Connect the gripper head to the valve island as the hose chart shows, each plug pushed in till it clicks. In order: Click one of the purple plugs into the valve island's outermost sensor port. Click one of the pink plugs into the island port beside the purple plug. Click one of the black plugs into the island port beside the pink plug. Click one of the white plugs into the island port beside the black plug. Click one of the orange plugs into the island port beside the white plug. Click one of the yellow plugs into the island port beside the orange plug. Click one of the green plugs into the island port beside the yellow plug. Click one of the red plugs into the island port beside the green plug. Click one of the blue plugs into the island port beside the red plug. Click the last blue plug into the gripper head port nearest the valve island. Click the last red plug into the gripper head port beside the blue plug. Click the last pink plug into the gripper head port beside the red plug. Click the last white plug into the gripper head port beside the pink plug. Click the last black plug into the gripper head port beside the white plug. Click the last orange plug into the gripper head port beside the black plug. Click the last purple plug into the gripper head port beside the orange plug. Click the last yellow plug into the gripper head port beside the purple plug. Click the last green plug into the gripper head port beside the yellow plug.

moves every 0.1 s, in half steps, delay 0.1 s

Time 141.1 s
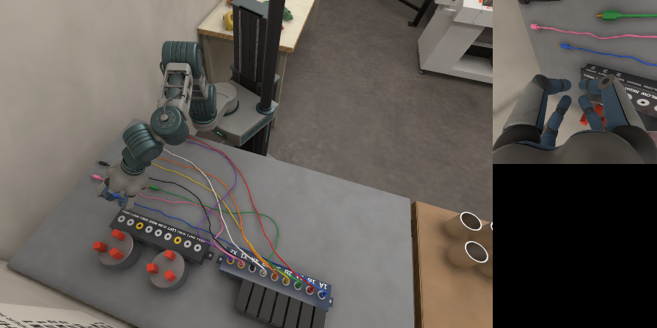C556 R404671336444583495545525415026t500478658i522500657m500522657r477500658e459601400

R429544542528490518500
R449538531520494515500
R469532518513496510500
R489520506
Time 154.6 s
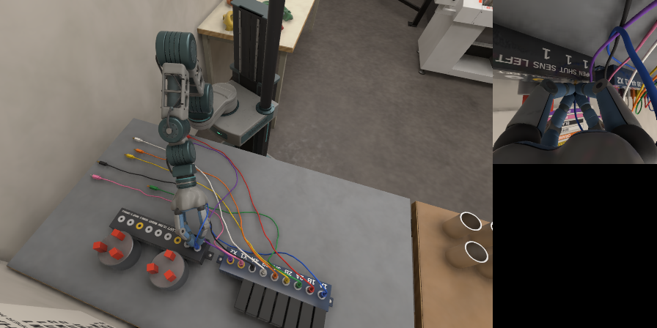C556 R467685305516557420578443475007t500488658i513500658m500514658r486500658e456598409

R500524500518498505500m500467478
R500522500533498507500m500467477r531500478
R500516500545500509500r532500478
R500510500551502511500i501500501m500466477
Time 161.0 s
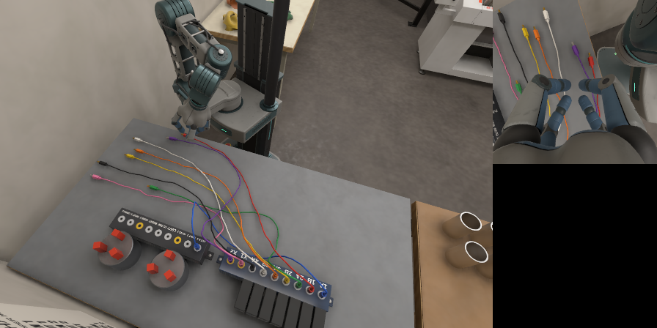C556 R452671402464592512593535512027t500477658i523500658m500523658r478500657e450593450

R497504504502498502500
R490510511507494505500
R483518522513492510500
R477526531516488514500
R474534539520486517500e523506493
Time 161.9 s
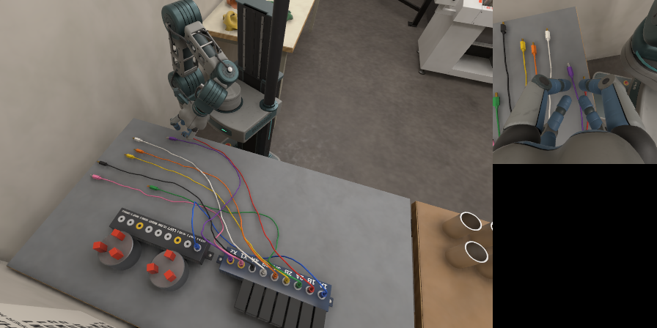C556 R444681415445580524582546535027t500477658i523500658m500523658r478500657e458596448

R491520531513492510500e520514503
R498510516e510508503
Re504504503
hold
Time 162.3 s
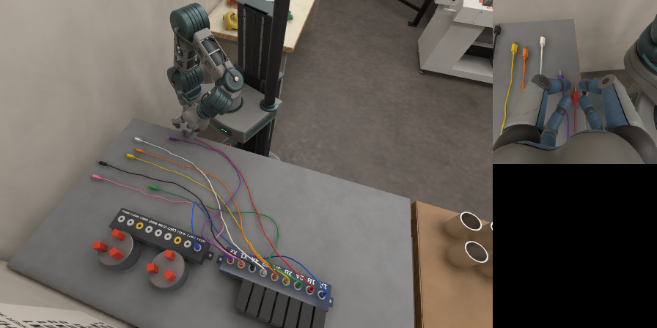C556 R443685421439574527577548543027t500477658i523500658m500523658r478500657e460598449

hold
hold
hold
R500518500
R500534500e503504492
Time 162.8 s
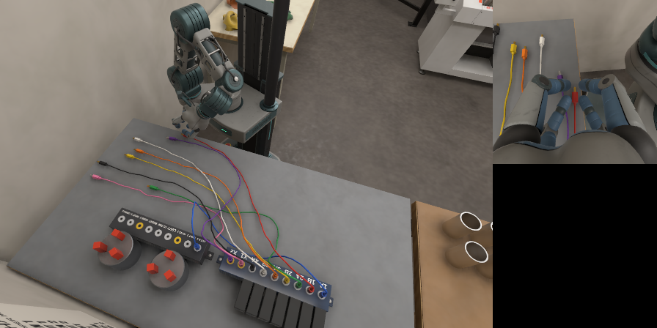C556 R443685421439574527577547542027t500477658i523500658m500523658r478500657e460598449

R500542500e504502488
R500542498500500498500e504504486
R500534500e502504488
R500524502500500498500
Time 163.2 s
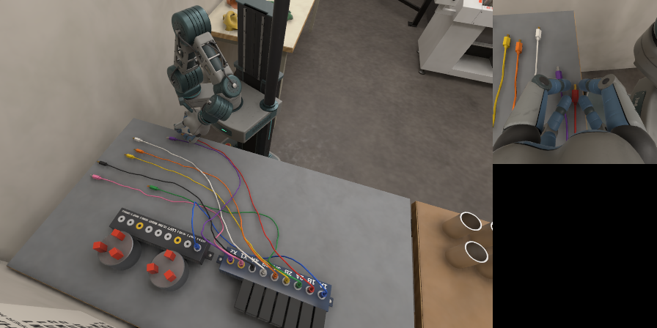C556 R443694421439574528577547543027t500477658i523500658m500523658r478500657e462600446

R500512500
hold
hold
Rt500505500i495500500m500494500r505500500
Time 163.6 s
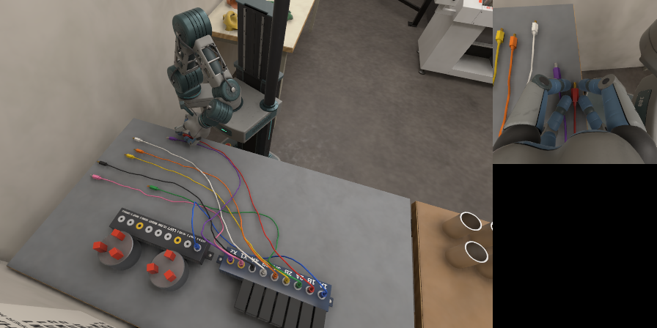C556 R443696421439574528577547543027t500477658i523500658m500523658r478500657e462600446

hold
Rt500506500i495500500m500494500r505500500
Rt500506500i495500500m500494500r505500500
Rt500506500i495500500m500493499r506500500
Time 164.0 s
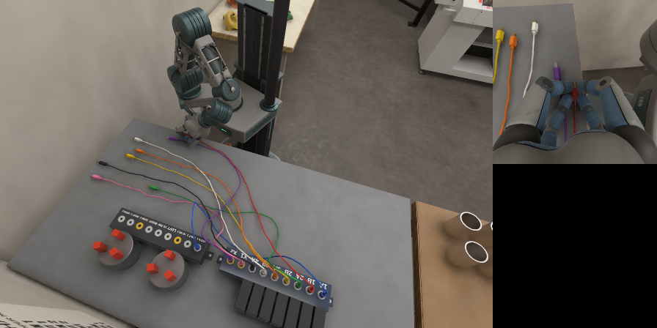C556 R443696421439574528577547543015t500484658i517500658m500518659r481500658e462600446

Rt500506500i495500500m500492499r507500499
Rt500506500i495500500m500491498r508500499
Rt500506500i494500500m500490498r509500498
Ri494500499m500489497r510500497
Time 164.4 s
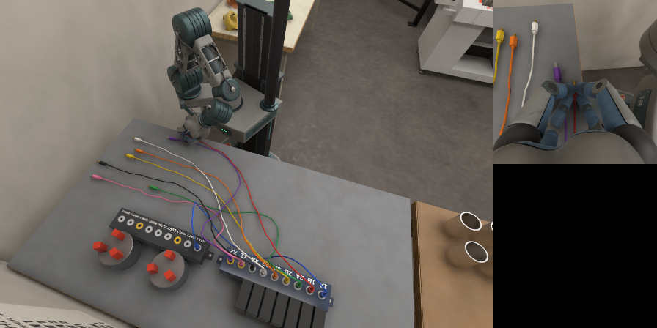C556 R443696421439575528577547543007t500490659i513500658m500517661r483500660e462600446

R500500502t500504499i493500499m500489497r511500497
R498498502t500497498i500500498m500495496r506500496
Ri500500498m500494495r507500496
R500500500m500494494r507500495
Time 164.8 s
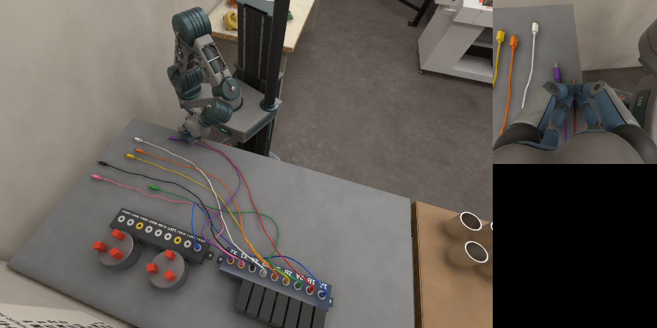C556 R443695421439575528577547543007t500489658i513500658m500515659r485500659e462599446

Rr507500496
Rm500494496r507500496
R500494500m500493496r508500496
R500486500m500492496
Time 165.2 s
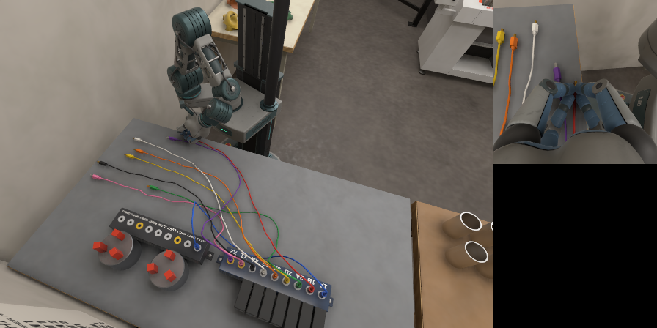C556 R443695421439574528577547543009t500488657i513500658m500516658r485500658e462599446

R500478500m500491496r508500496
R500472500m500490496r509500496
R502466498
R504466499m500489496r510500496
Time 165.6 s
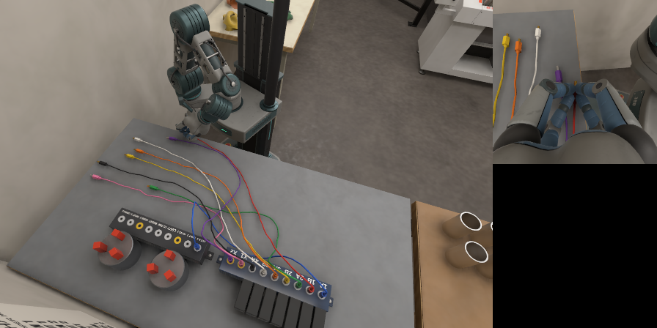C556 R443690421440575528578547543008t500488657i513500658m500515658r485500658e460598447

R502478498m500488495r511500495
R500492500
Rm500488494r512500494
Rm500487494
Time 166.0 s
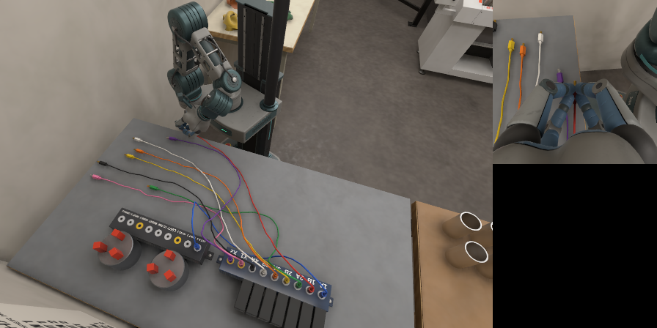C556 R443686420440575528577547543008t500488657i513500658m500515659r485500659e459597447

Rr513500494
Rm500486493
Rr514500493
R500490500m500485493e498488498
R500474500m500484492r515500492e498472498
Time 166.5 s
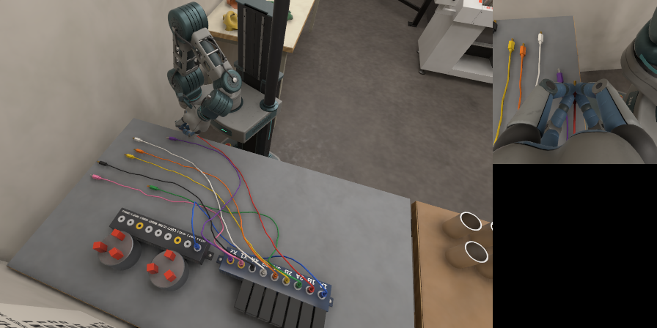C556 R443686420439574528577547543008t500488657i513500658m500515659r485500659e459597447

R500458500e498460500
R500448500r516500492e498456500
R500448500m500483491r517500491e498456500
R500456500e500458500
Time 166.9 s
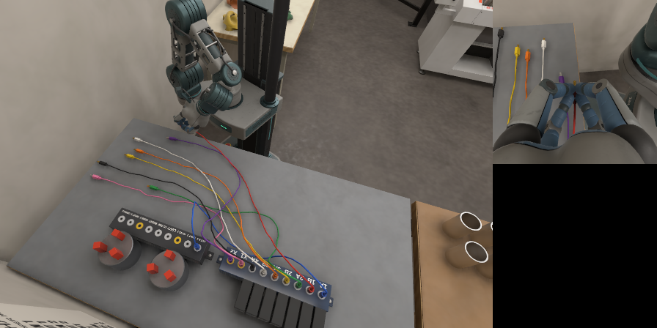C556 R443677420440575528577547543008t500488657i513500658m500515659r485500659e459587447

R500460502m500482490e500458500
R500462500r518500490e502458498
R500472500e504462499
Rm500481489r519500489
